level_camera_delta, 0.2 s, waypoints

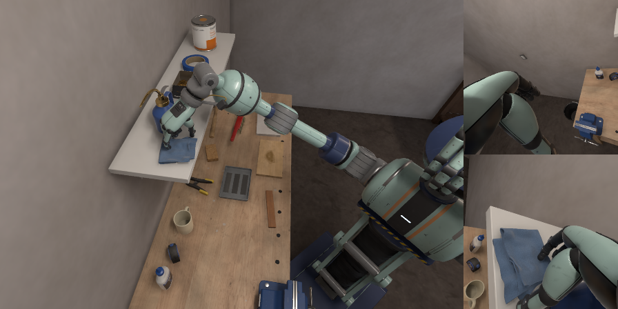R -167 578 547, -15 98 14, -76 -3 -65, 45, tips 22 -3 125, 21 81 125, 6 33 91, -10 31 87. L 380 354 280, 0 100 0, 81 0 59, 96, tips 15 12 123, 21 -106 124, 4 -106 125, -13 -107 122. Camera 1144, 0 76 64, 100 0 0

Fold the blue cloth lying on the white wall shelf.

R497502500500500500497t504502500i500500500m500500500r500500500 L498500500
